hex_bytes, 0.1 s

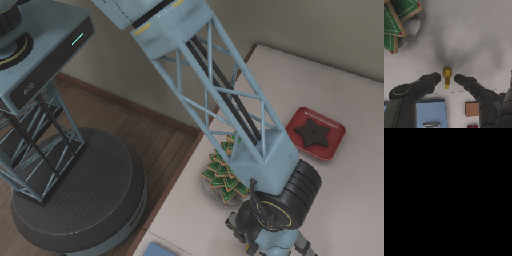R 138 708 190, 0 100 0, 82 0 -57, 27, tips 0 -27 175, 30 124 157, 0 23 178, -30 120 161. Camera 759, 0 81 58, 100 0 0

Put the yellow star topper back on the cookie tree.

800800800800800800CDB800800800800800800800800800800800800
